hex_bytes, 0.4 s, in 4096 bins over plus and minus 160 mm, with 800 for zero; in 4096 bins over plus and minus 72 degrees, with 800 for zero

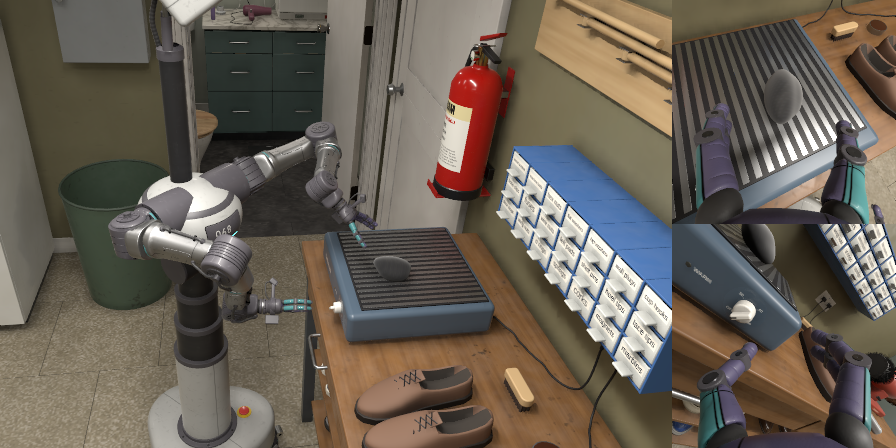R -13 937 1090, 99 5 9, 9 -77 -63, 44, tips 0 -28 96, 8 27 97, -8 27 97. L 133 818 1246, 73 65 -22, -29 0 -96, 83, tips 0 50 96, 8 -49 97, -8 -49 97. Camera 1026, 3 54 84, 100 -6 0

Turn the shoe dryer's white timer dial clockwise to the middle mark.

8886169CB80B87B751762800800800800800800800800800800801800800800800000800800800800800800800800800
